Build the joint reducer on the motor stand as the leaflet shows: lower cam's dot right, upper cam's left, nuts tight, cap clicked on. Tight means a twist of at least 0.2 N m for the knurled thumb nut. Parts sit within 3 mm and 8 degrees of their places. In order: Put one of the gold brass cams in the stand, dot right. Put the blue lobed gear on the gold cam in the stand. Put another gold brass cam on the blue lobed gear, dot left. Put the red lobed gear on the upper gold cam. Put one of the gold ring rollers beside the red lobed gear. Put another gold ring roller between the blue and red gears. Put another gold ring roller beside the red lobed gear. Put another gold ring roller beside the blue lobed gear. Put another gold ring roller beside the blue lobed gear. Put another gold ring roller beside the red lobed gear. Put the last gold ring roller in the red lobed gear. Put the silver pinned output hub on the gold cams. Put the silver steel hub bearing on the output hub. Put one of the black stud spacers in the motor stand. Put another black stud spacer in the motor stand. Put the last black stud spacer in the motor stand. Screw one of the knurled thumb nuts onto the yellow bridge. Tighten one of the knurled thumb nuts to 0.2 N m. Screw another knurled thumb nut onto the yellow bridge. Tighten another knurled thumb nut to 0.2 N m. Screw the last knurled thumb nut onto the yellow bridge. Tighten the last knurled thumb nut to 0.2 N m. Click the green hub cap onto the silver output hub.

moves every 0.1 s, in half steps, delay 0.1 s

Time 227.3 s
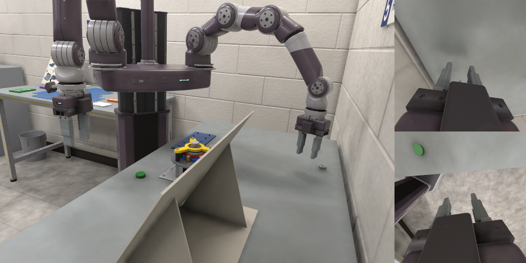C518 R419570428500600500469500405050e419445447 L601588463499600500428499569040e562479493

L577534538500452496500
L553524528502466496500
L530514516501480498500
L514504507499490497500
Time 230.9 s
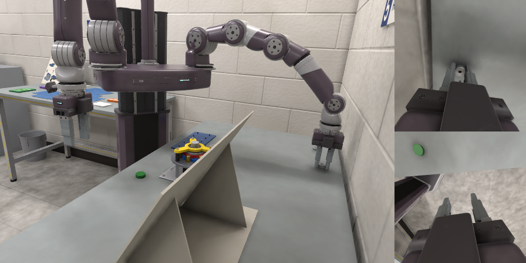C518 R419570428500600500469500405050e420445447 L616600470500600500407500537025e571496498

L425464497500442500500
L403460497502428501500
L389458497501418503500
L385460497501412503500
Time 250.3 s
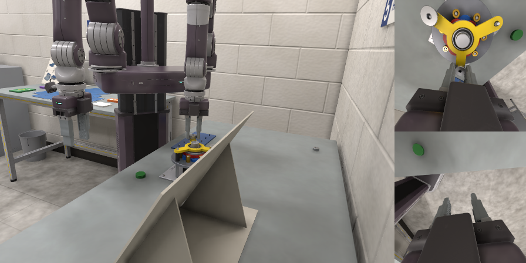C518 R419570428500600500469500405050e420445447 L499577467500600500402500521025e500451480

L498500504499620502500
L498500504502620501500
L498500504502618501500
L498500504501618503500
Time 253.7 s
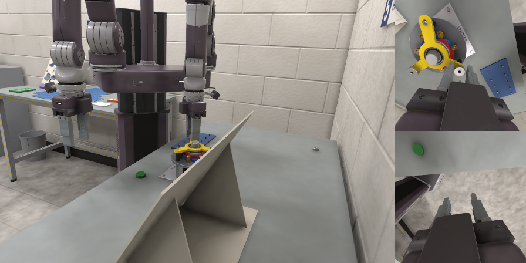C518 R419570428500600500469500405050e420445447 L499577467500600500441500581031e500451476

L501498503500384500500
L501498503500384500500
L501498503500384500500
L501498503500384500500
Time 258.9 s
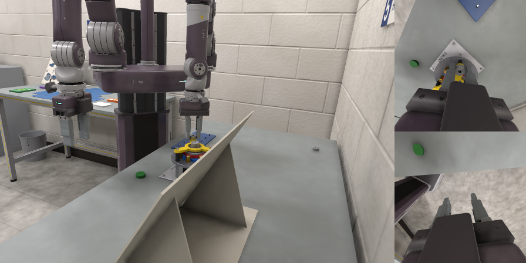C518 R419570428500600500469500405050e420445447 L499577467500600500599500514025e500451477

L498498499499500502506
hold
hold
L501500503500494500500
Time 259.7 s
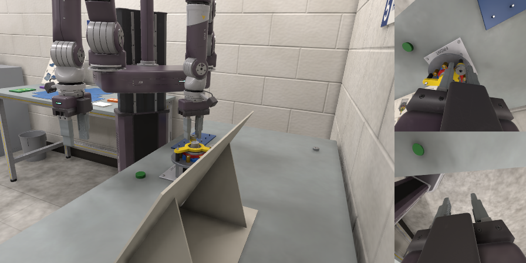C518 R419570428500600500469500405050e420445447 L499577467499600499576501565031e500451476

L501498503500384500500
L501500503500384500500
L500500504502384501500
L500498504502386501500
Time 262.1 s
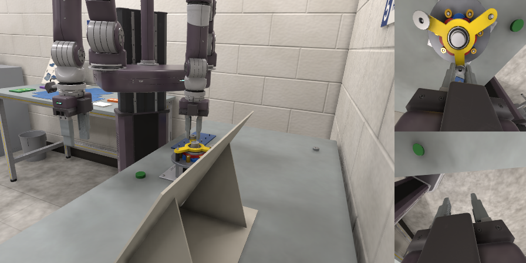C518 R419570428500600500469500405050e420445446 L500577467500600500406500533024e500451476

L497498496500608500500
L497498496498608499500
L495498497497606501500
L495498497497606501500
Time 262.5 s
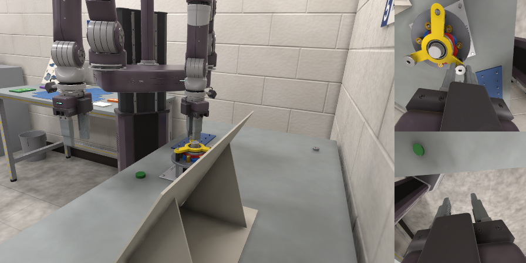C518 R419570428500600500469500405050e420445446 L500577467500600500457500590024e500451477

L495498497497608501500
L494498499497608501500
L494498499499608502500
L496498500499604502500
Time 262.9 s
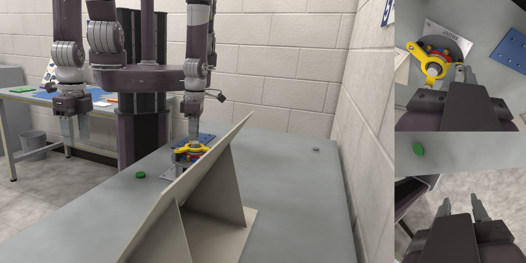C518 R419570428500600500469500405050e420445446 L500577467501600500525500597024e500451477

L496498500499568502500
L498498499497528501500
L498498499
hold
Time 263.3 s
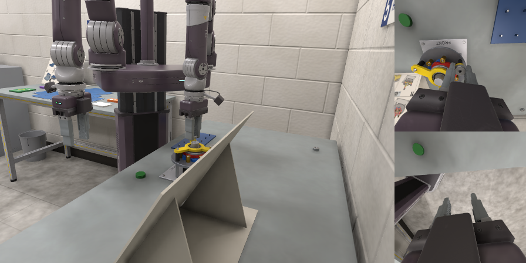C518 R419570428500600500469500405050e420445446 L499577467500600499560500580025e500451477

L498498499499504502500
hold
hold
L498498499499524502500
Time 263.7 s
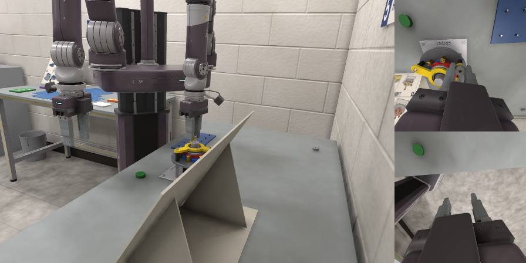C518 R419570428500600500469500405050e420445446 L499577467500600500560500580025e500451477

L498498499499542502500
L499498497498532499500
hold
hold
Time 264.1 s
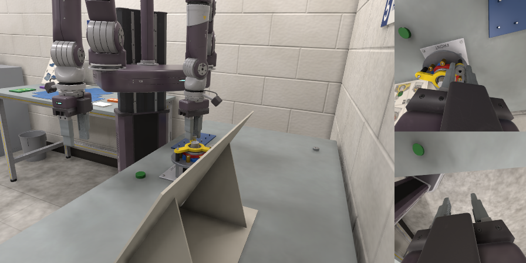C518 R419570428500600500469500405050e420445446 L499577467500600500575500567025e500451477

hold
L499498497499524502500
L499498497499542502500
L498498499497530501500
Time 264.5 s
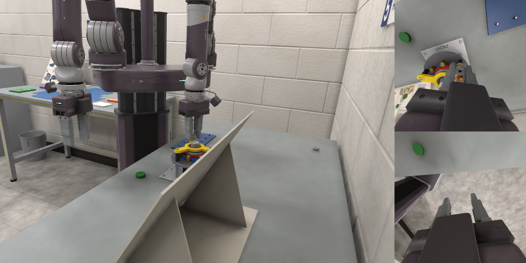C518 R419570428500600500469500405050e420445446 L499577467500600500584501555025e500451476

L498498499498512499500
hold
hold
L498498499499524502500
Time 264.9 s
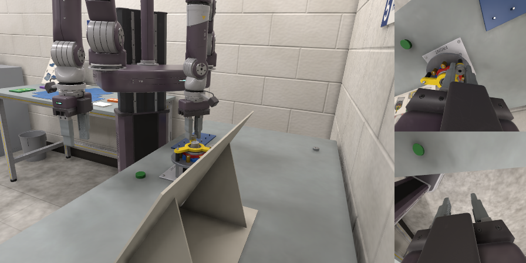C518 R419570428500600500469500405050e420445446 L499577467500600499586500551024e500451477

L498498499499542502500
L498498499500532500500
hold
hold
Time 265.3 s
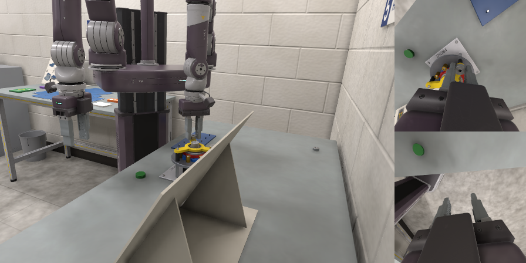C518 R419570428500600500469500405050e420445446 L499577467500600500594500534025e500451476

hold
L498498499497504501510
L498498499497504501507
hold
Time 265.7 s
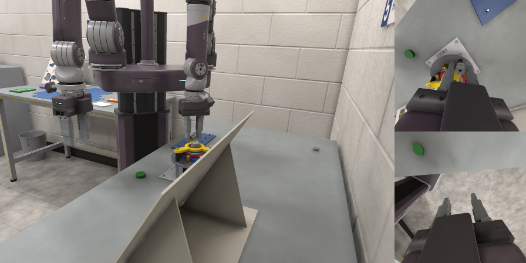C518 R419570428500600500469500405050e420445446 L499577466500600499594501533032e500451477

hold
L500498504500500500500
hold
hold
hold
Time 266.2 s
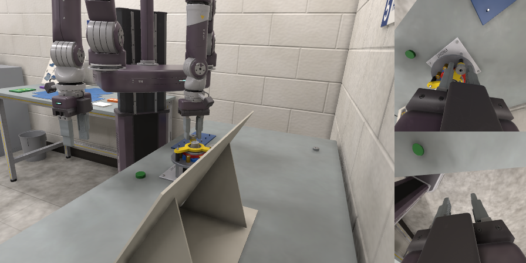C518 R419570428500600500469500405050e420445446 L499577467500600499594501533032e500451477

hold
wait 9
Le501498489
Le500498487
Le501498489
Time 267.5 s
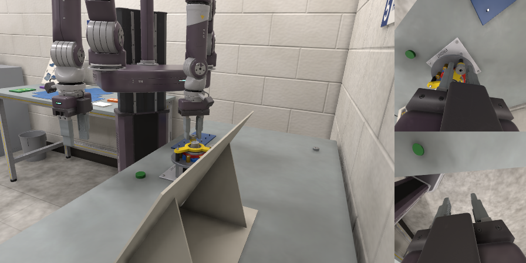C518 R419570428500600500469500405050e420445446 L499577467500600499594501533032e500451477

hold
L501498503500500500500
hold
Le501500489
Le501498489
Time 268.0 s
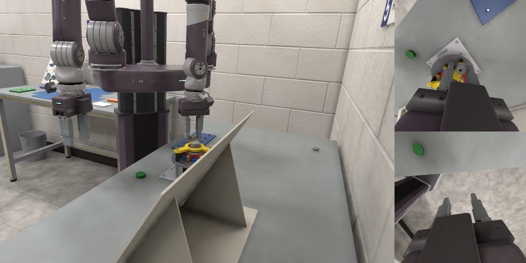C518 R419570428500600500469500405050e420445446 L499577467500600499594501533032e500451477

L501486503
L501470503
L512450508500494500500
Re500500500 L527428514502486501509e527440552
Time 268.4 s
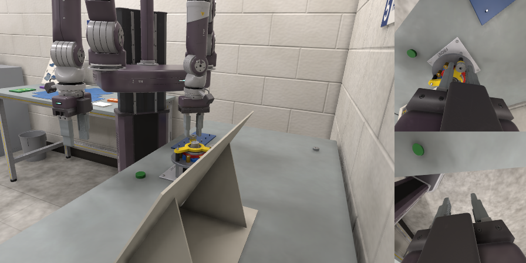C518 R419570428500600500469501405050e419444446 L499573467500600498594501533032e501444479

L554428521501472503500e546442571
L583426545503454506500
L607436555501440507500
L612480549501442503500
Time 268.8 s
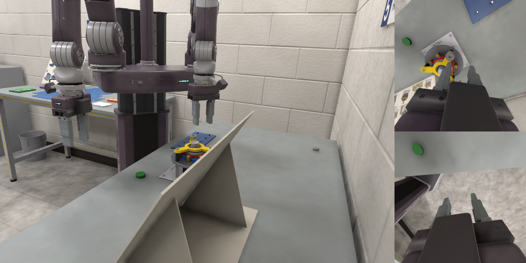C518 R419570428501600500469501405050e420445447 L513559472499600498583502556041e514434492

L612508545503444499500
L610516544503442499500
L609520545503442499500
L610526548501444498500
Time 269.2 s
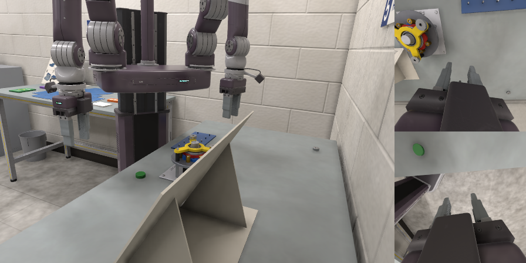C518 R419570428500600500469501405050e420445447 L538561481498600499552502585041e533436497

L609530550501444498500
L608532549501444498500
L607536546502446496500
L605538545502446496500
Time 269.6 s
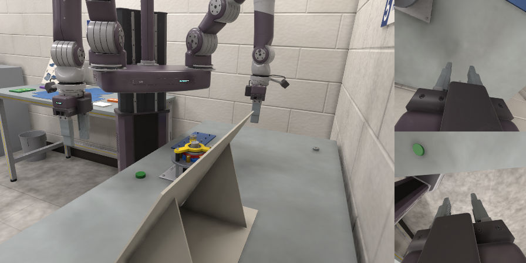C518 R419570428500600500469500405050e419445447 L562567490498600498513502599041e552444504

L605538545504446497500
L605540545503446499500
L606542544501446498500
L606542544502446496500
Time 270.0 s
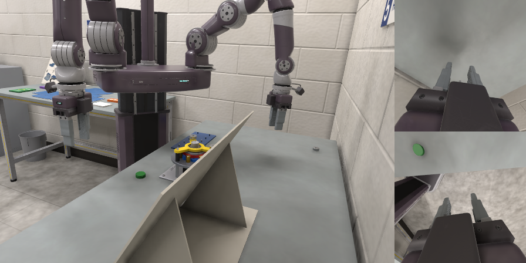C518 R419570428500600500469500405050e419445447 L582575498498600499477501597041e563452510

L604542543502446496500
L602544542502446496500
L602544542501446498500
L602544542503448499500
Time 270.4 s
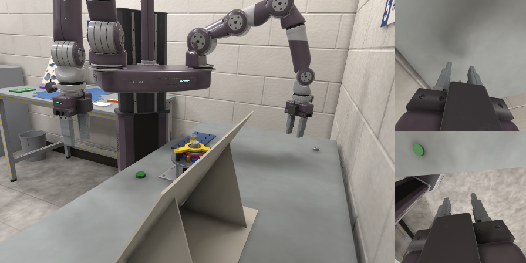C518 R419570428500600500469500405050e420445447 L608586507498600498436500577041e577470520

L596544541504450497500
L586542538502454496500
L567530528502466496500
L542520519502478496500
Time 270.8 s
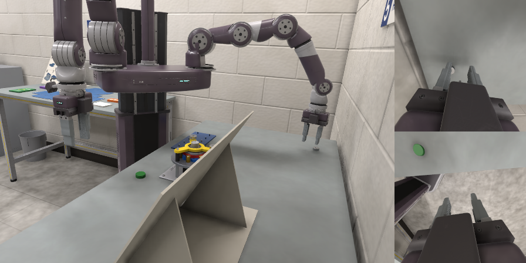C518 R419570428500600500469500405050e420445447 L628595515498600499414499550041e583488525

L521510511502488496500
hold
hold
hold
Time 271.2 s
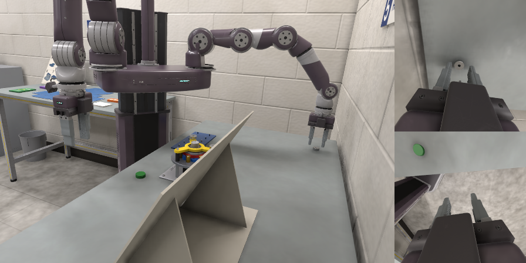C518 R419570428500600500469500405050e420445447 L632597517499600499410499544041e584491526

hold
hold
L496498498
hold
hold
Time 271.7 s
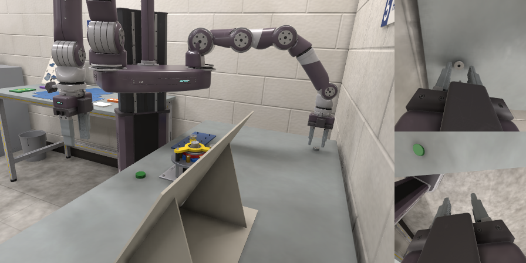C518 R419570428500600500469500405050e420445447 L632597516499600500410500544041e584491526

L497496501
hold
hold
L500498500500490500500
